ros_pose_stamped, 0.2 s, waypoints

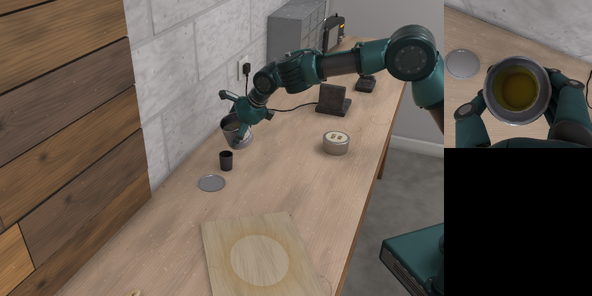R 539 506 130, 47 22 -86, 81 -50 31, 79, tips 0 -50 144, 35 40 146, 12 47 146, -12 47 146, -35 40 146. Camera -575 913 799, 81 -26 -53, -32 -95 -3
pose: {position: {x: 0.5390, y: 0.5063, z: 0.1301}, orientation: {x: 0.824, y: 0.500, z: 0.266, w: 0.029}}
gripper: {position: 0.0792}
thumb: {thumb_x: 0.0000, thumb_y: -0.0505, thumb_z: 0.1442}
index: {index_x: 0.0345, index_y: 0.0401, index_z: 0.1463}
middle: {middle_x: 0.0115, middle_y: 0.0470, middle_z: 0.1464}
ring: {ring_x: -0.0115, ring_y: 0.0468, ring_z: 0.1465}
little: {little_x: -0.0345, little_y: 0.0398, little_z: 0.1465}

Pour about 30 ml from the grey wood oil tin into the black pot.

pose: {position: {x: 0.5526, y: 0.4889, z: 0.1320}, orientation: {x: 0.780, y: 0.570, z: 0.248, w: 0.077}}
gripper: {position: 0.0648}
thumb: {thumb_x: 0.0000, thumb_y: -0.0172, thumb_z: 0.1392}
index: {index_x: 0.0345, index_y: 0.0273, index_z: 0.1446}
middle: {middle_x: 0.0115, middle_y: 0.0324, middle_z: 0.1454}
ring: {ring_x: -0.0115, ring_y: 0.0323, ring_z: 0.1455}
little: {little_x: -0.0345, little_y: 0.0258, little_z: 0.1446}
